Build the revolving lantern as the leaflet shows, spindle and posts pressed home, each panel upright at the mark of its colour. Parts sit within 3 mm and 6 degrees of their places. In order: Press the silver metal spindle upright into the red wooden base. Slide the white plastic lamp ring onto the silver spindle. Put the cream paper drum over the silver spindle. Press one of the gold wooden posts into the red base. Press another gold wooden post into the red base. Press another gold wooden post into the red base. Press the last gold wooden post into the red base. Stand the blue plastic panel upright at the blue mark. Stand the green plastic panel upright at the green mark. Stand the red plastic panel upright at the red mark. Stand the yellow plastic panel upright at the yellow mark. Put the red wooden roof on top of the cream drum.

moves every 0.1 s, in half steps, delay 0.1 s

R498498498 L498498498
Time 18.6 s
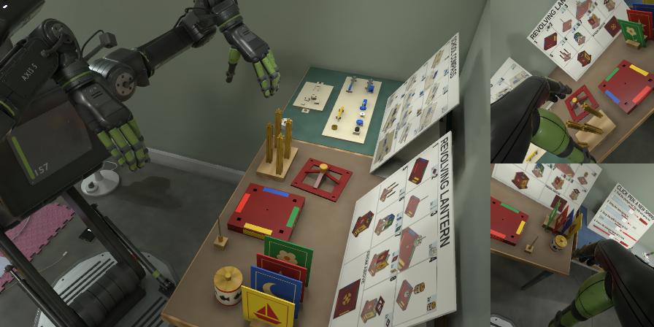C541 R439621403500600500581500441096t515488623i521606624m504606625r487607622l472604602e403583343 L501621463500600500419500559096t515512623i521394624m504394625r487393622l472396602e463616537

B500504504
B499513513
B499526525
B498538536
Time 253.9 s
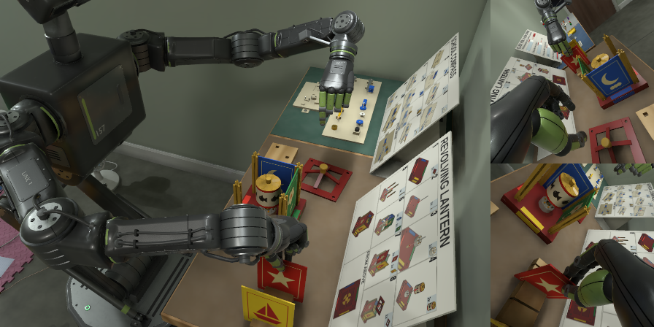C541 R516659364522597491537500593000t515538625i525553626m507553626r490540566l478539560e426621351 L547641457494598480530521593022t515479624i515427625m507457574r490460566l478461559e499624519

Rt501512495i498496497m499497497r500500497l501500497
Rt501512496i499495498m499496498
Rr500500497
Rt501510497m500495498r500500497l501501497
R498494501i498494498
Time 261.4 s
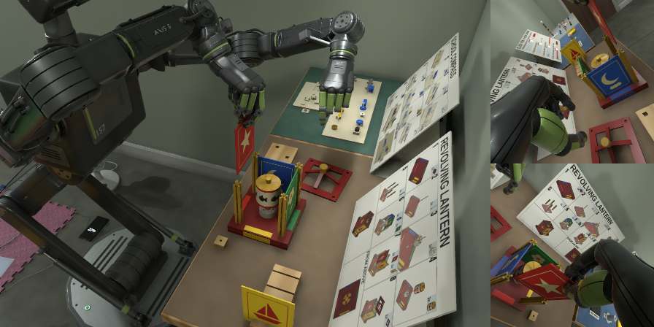C541 R499619423494597477592496462000t515540624i524553625m506553625r490543556l478542551e431573382 L547641457494598480530521593022t515479624i515427625m507457574r490460566l478461559e499624519

R497502499
R497504499499500498500
R497504497
R497506497
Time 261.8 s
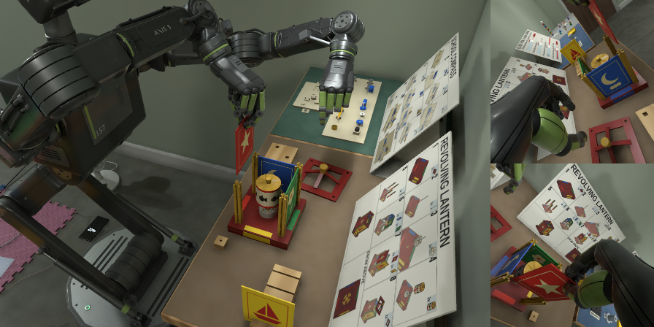C541 R499620423495597477592496462000t515540624i524553625m507553625r490543556l478542551e431573382 L547641457494598480530521593022t515479624i515427625m507457574r490460566l478461559e499624519

R497506499
R498506501
R498506501
R497504499
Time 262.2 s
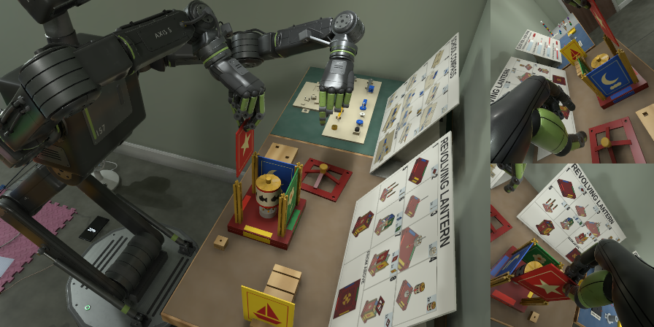C541 R499622423495597477592496462000t515540624i524553625m507553625r490543556l478542551e431573382 L547641457494598480530521593022t515479624i515427625m507457574r490460566l478461559e499624519

R497502499
R497502499
R496502500
hold
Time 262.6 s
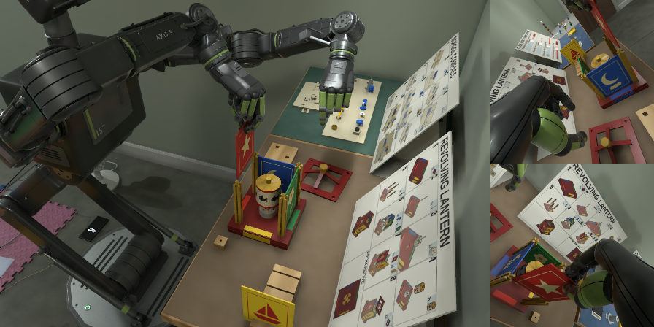C541 R499623423495597477592496462000t515540624i524553625m507553625r490543556l478542551e432574382 L547641457494598480530521593022t515479624i515427625m507457574r490460566l478461559e499624519

R497498499
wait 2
R497496499499502498500
hold
R495498498499502496500
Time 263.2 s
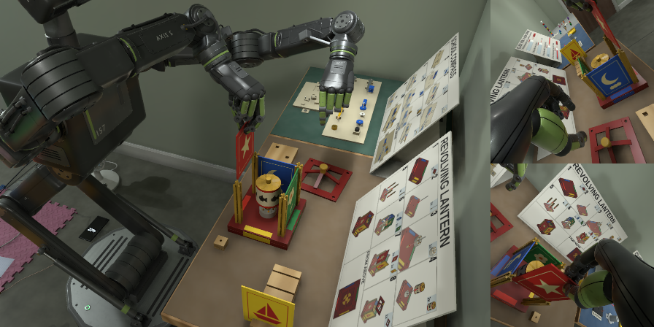C541 R499623423495597477592495461000t515540624i524553625m507553625r490543556l478542551e432574382 L547641457494598480530521593022t515479624i515427625m507457574r490460566l478461559e499624519

R495498498499502496500
R497498497499502496500
R497498499499502498500
R497498499
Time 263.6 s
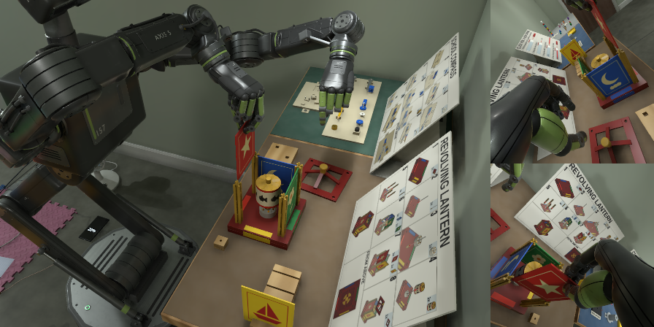C541 R499623423497597476591493460000t515540624i524553625m507553625r490543556l478542551e431573382 L547641457494598480530521593022t515479624i515427625m507457574r490460566l478461559e499624519

hold
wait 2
R497500499
R497504499498500501500
R497508499
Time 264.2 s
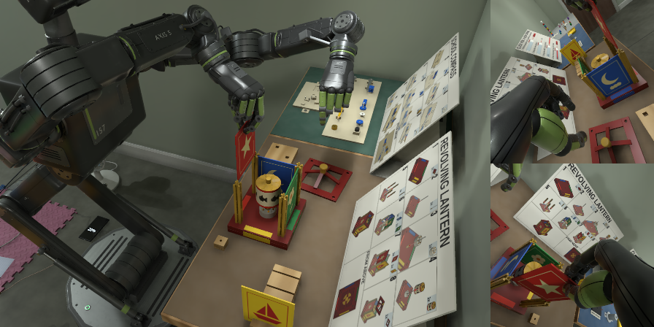C541 R499623423497597476591492459000t515540624i524553625m507553625r490543556l478542551e432573382 L547641457494598480530521593022t515479624i515427625m507457574r490460566l478461559e499624519

R497508499
R497510499
R497510499
R497508499t502510497i499496499m499495498
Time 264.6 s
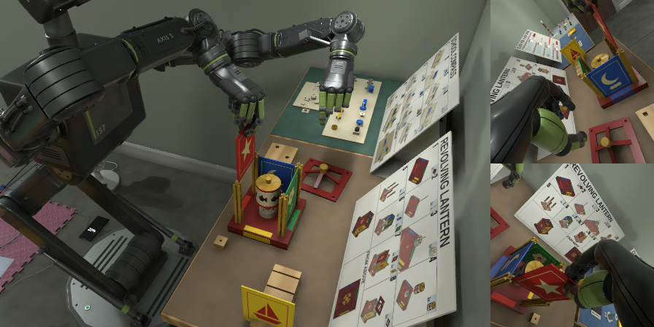C541 R499625423497597475591493460000t515540624i524553625m507553625r490543556l478542551e432574382 L547641457494598480530521593022t515479624i515427625m507457574r490460566l478461559e499624519

R497506499
R497506499
R497504499
R497502499
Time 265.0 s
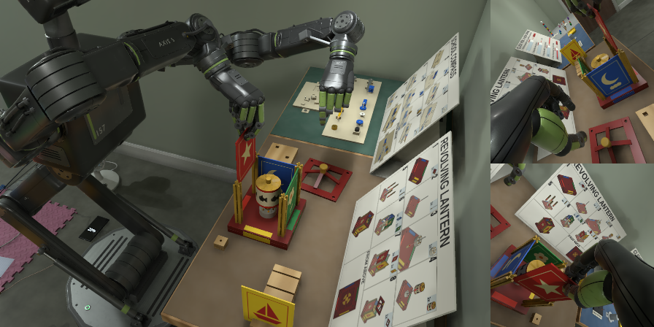C541 R499627423497597475591492460000t515540624i524553626m506553625r490543556l478542551e433575382 L547641457494598480530521593022t515479624i515427625m507457574r490460566l478461559e499624519

hold
hold
hold
R495500498
R495504498
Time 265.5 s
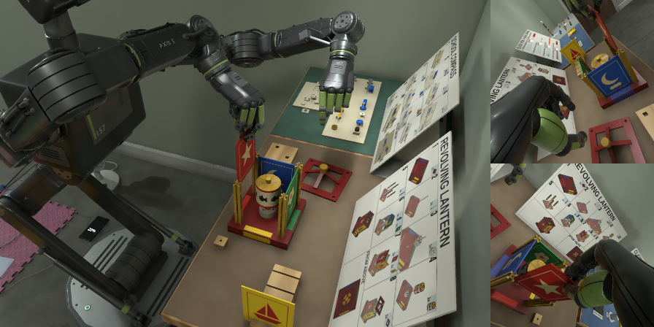C541 R499628423497597475591492460000t515540624i524553626m506553625r490543556l478542551e433575382 L547641457494598480530521593022t515479624i515427625m507457574r490460566l478461559e499624519

R497508499
R499510498
R497514499
R497518499
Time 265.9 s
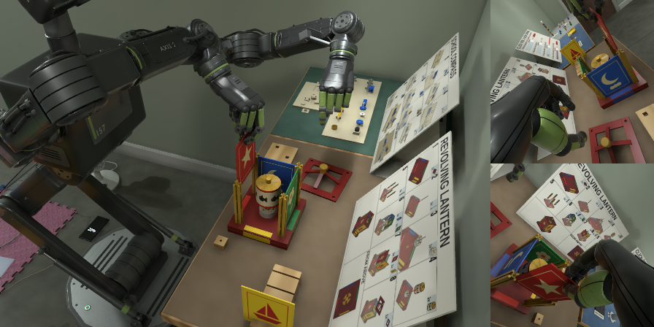C541 R499630422497597475591493460000t515540624i524553626m506553625r490543556l478542551e433576381 L547641457494598480530521593022t515479624i515427625m507457574r490460566l478461559e499624519

R497520499
R497520499e503504503
R499520498
R499518498
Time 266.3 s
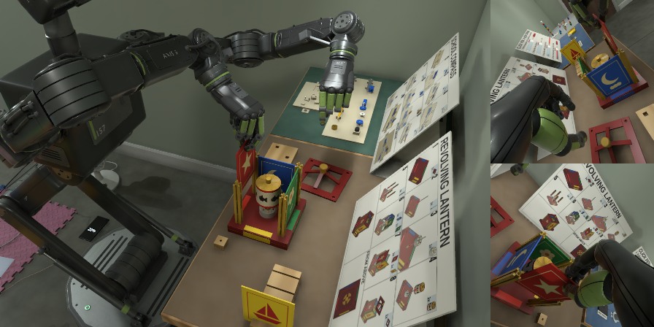C541 R499635422497597475591493460000t515540624i524553626m506553625r490543556l478542551e434577381 L547641457494598480530521593022t515479624i515427625m507457574r490460566l478461559e499624519

R497518499
R496518500
R496516500
R496512500
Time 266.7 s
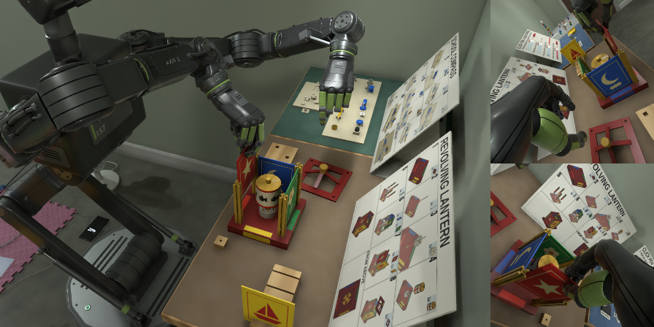C541 R499639422497597475591493460000t515540624i524553626m506553625r490543556l478542551e436579381 L547641457494598480530521593022t515479624i515427625m507457574r490460566l478461559e499624519

R496508500
R497504499t500509497m500495497
R497502499
hold
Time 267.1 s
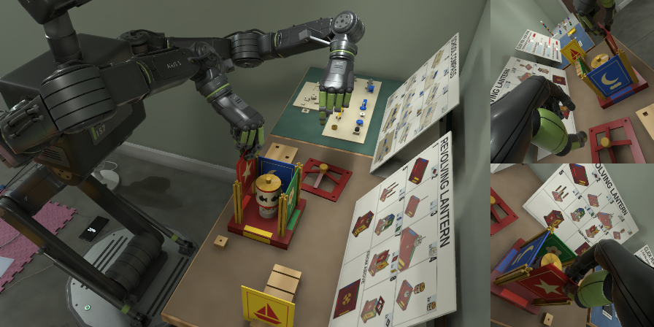C541 R499641422497597475591492460000t515540624i524553626m506553625r490543556l478542551e436580381 L547641457494598480530521593022t515479624i515427625m507457574r490460566l478461559e499624519

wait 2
R497500499
R497504499
R497508499
R497510499
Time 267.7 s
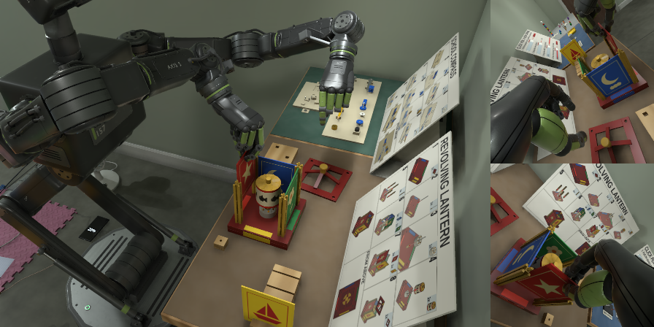C541 R499642422497597475591492460000t515540624i524553626m507553625r490543556l478542551e437580381 L547641457494598480530521593022t515479624i515427625m507457574r490460566l478461559e499624519

R497514499
R497518497
R499520496
R499520498
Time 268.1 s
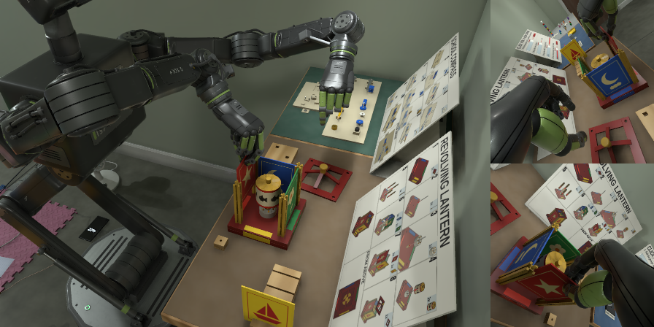C541 R499645422497597475591493460000t515540624i524553626m507553625r490543556l478542551e438582381 L547641457494598480530521593022t515479624i515427625m507457574r490460566l478461559e499624519

R498520501
R496518500
R497516499e505504502
R497518499e505504502
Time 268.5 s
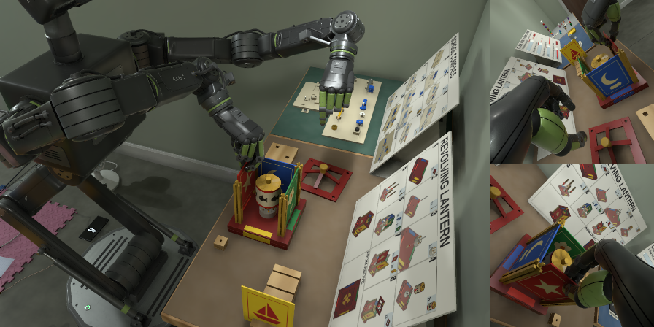C541 R499650422497597475591493460000t515540624i524553626m507553625r490543556l478542551e439584381 L547641457494598480530521593022t515479624i515427625m507457574r490460566l478461559e499624519

R497516499
R497512499
R497508499
R497506499
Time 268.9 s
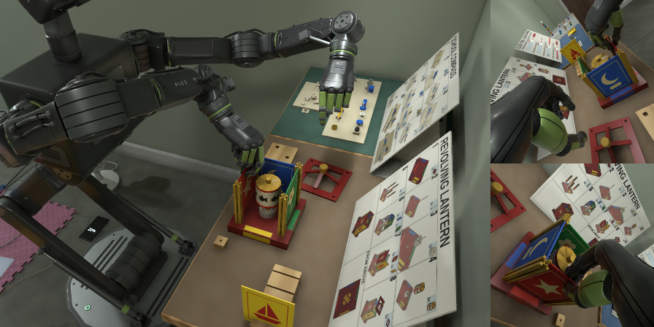C541 R499654422497597475591493460000t515540624i524553626m507553625r490543556l478542551e440585381 L547641457494598480530521593022t515479624i515427625m507457574r490460566l478461559e499624519

hold
hold
R497498499
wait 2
R497500499
hold
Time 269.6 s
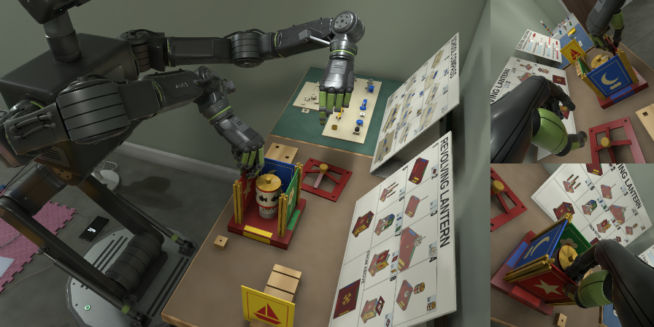C541 R499655422497597475591492460000t515540624i524553626m507553625r490543556l478542551e440585381 L547641457494598480530521593022t515479624i515427625m507457574r490460566l478461559e499624519

R497500499
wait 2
Rt501505499i500498499m499497499
Rt501500500i500499500m500499500
Rt500498500i500502500m500502500
Rt500496500i500504500m501504500
Rt500494500i500510501m500507500r500499502l500499501
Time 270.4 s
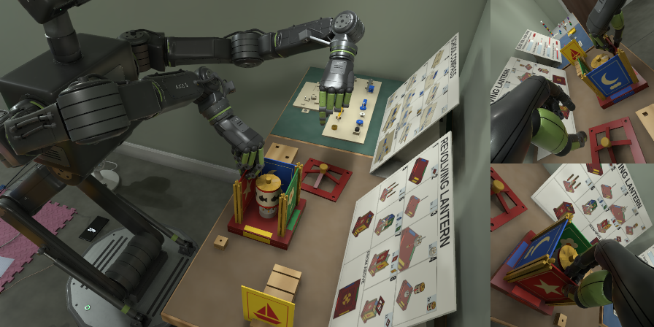C541 R499655422497597475591492460000t515538624i524553626m507554625r490543556l478542551e440585381 L547641457494598480530521593022t515479624i515427625m507457574r490460566l478461559e499624519

Ri500507500r500496504l501497503
Rt500498500i500504499r500499505l501498505
Ri500500499m500501500r500499503
Rr500501505l500500502
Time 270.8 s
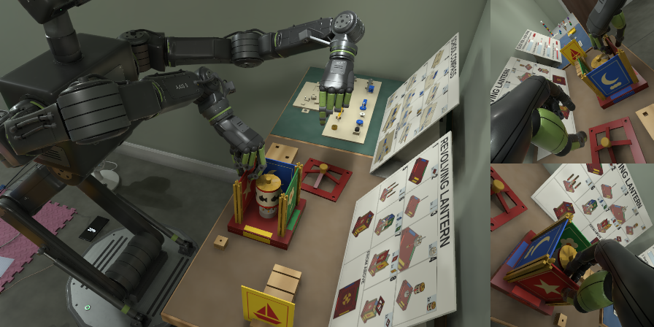C541 R499655422497597475591493460013t515533624i524561626m507561625r490540559l479539554e440586381 L547641457493598480530521593022t515479624i515427625m507457574r490460566l478461559e499624519

Rl500501503
Rl500500503
Rr500500502
hold
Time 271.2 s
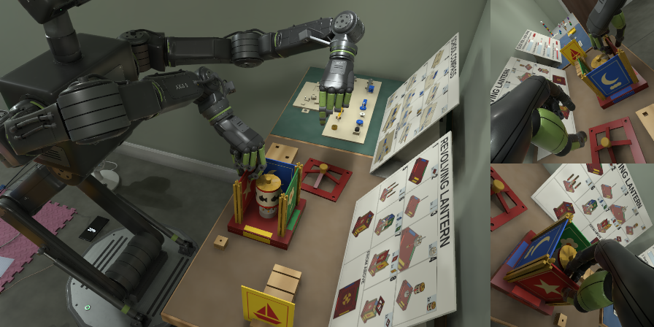C541 R499655422497597475591492460012t515534624i524561625m507561625r490541564l478540557e440585381 L547641457494598480530521593022t515479624i515427625m507457574r490460566l478461559e499624519

R497494499r500499501l500500501
R498488501r500499501
R500478500t500499500
R499470498
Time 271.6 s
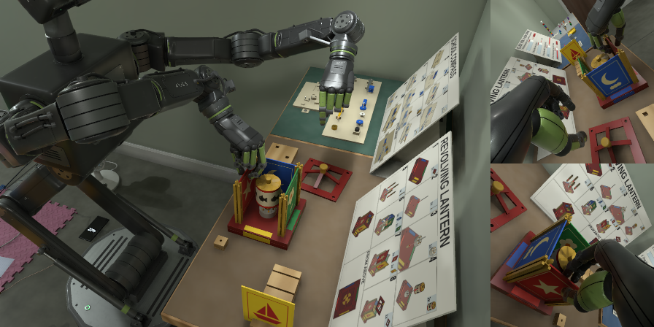C541 R499654422497597475591493460012t515534624i524561625m507561625r490540566l478539559e440585381 L547641457493598480530521593022t515479624i515427625m507457574r490460566l478461559e499624519

R499466498
R498466501
R499470496500498500500
R498476490500492500500
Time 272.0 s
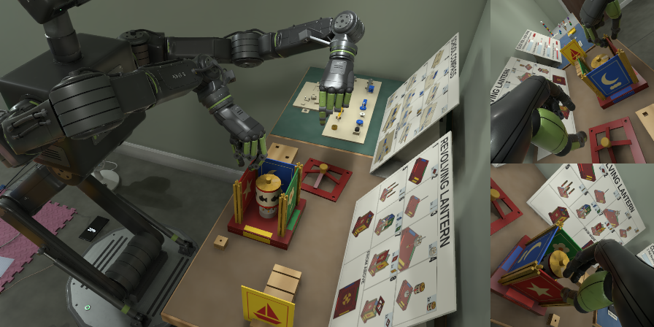C541 R499647423497597475591492460013t515533624i524561625m507561625r490540566l478539559e439583381 L547641457494598480530521593022t515479624i515427625m507457574r490460566l478461559e499624519

R500482483501484502500i500501500m500501500
R499486477501474504500e475498465
R500488468502468506500
R502486462500466506500
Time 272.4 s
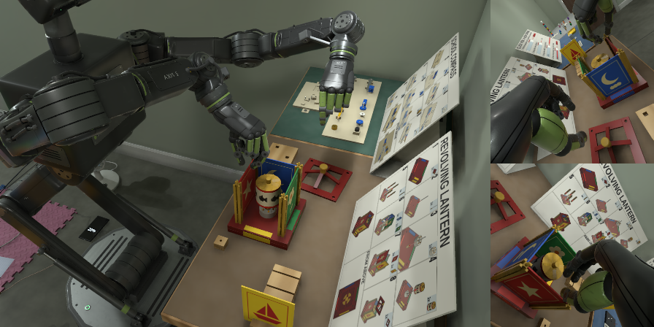C541 R500644419498597475596495474014t515533624i524562625m507561625r490540566l478539559e435582376 L547641457493598480530521593022t515479624i515427625m507457574r490460566l478461559e499624519

R503488460500464506500
R503490460500464504500
R503494460501468504500
R502496462501470502500
